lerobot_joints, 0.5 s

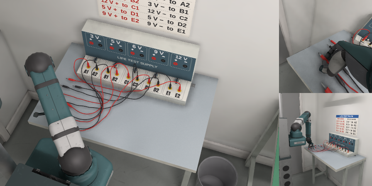R joints -46 58 125 -44 32, 365 357 -5, -12 33 -94, 94 35 0, 3, tips 18 34 106, 18 60 107, 6 43 74. Torso joints 706. Base. Camera -316 -374 1517, 52 20 -83, 36 -93 0
{"j1.pos": -45.7, "j2.pos": 57.5, "j3.pos": 124.9, "j4.pos": -44.2, "j5.pos": 31.8, "grip.pos": 3, "thumb_x.pos": 18.3, "thumb_y.pos": 33.7, "thumb_z.pos": 105.7, "index_x.pos": 18.2, "index_y.pos": 60.5, "index_z.pos": 107.4, "middle_x.pos": 6.3, "middle_y.pos": 43.3, "middle_z.pos": 74.4, "t1.pos": 706.2, "forward.pos": 0.0, "left.pos": 0.0, "turn_left.pos": 0.0}

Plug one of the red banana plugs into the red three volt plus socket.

{"j1.pos": -45.6, "j2.pos": 58.1, "j3.pos": 124.6, "j4.pos": -44.3, "j5.pos": 31.7, "grip.pos": 0, "thumb_x.pos": 19.1, "thumb_y.pos": 43.0, "thumb_z.pos": 101.2, "index_x.pos": 20.2, "index_y.pos": 48.6, "index_z.pos": 102.0, "middle_x.pos": 6.3, "middle_y.pos": 43.3, "middle_z.pos": 71.4, "t1.pos": 705.7, "forward.pos": 0.0, "left.pos": 0.0, "turn_left.pos": 0.0}
